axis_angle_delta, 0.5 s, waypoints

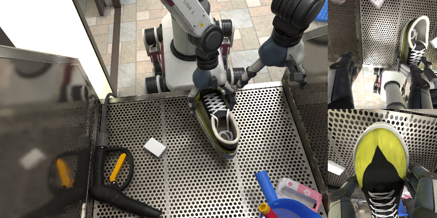R 514 18 240, 31 6 -95, -18 98 0, 97, tips 0 -60 146, 23 56 146, 0 55 146, -23 54 147. L 550 160 387, 0 0 -100, 0 -100 0, 126, tips 0 76 145, 23 -74 147, 0 -74 147, -23 -74 146. Camera 992 -76 986, -54 -6 -84, 5 99 -10

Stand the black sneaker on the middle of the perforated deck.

right position: 11.6 -4.8 -2.8; rotation: -0.05 -0.31 -0.95 2.9; gripper: 8.2; thumb: 0.0 3.1 -0.1; index: 0.0 -1.9 0.0; middle: 0.0 -1.8 0.0; ring: 0.0 -1.8 0.0
left position: -0.1 0.2 0.0; rotation: 0.67 0.72 -0.16 0.4; thumb: 0.0 0.0 0.0; index: 0.0 0.1 0.0; middle: 0.0 0.0 0.0; ring: 0.0 0.0 0.0
